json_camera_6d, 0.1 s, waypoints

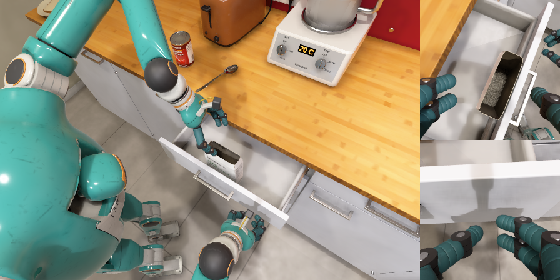R 119 231 722, 45 -9 89, 81 46 -37, 14, tips 0 -16 146, 12 15 147, -12 15 147. L 21 -14 682, 54 54 65, -25 84 -48, 79, tips 0 53 146, 12 -44 145, -12 -44 145. Camera 1586, -11 -50 -86
{"right": {"position": [0.119, 0.231, 0.722], "rotation": [0.371, -0.885, -0.281, 0.812, 0.456, -0.365], "gripper": 0.014, "thumb": [0.000, -0.016, 0.146], "index": [0.012, 0.015, 0.147], "middle": [-0.012, 0.015, 0.147]}, "left": {"position": [0.021, -0.014, 0.682], "rotation": [0.805, -0.091, -0.587, -0.255, 0.840, -0.480], "gripper": 0.079, "thumb": [0.000, 0.053, 0.146], "index": [0.012, -0.044, 0.145], "middle": [-0.012, -0.044, 0.145]}}

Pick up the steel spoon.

{"right": {"position": [0.119, 0.230, 0.721], "rotation": [0.370, -0.885, -0.281, 0.812, 0.455, -0.366], "gripper": 0.013, "thumb": [0.000, -0.016, 0.146], "index": [0.012, 0.015, 0.147], "middle": [-0.012, 0.015, 0.147]}, "left": {"position": [0.013, -0.047, 0.687], "rotation": [0.845, -0.409, -0.344, 0.190, 0.831, -0.522], "gripper": 0.049, "thumb": [0.000, 0.039, 0.138], "index": [0.012, -0.025, 0.131], "middle": [-0.012, -0.025, 0.131]}}
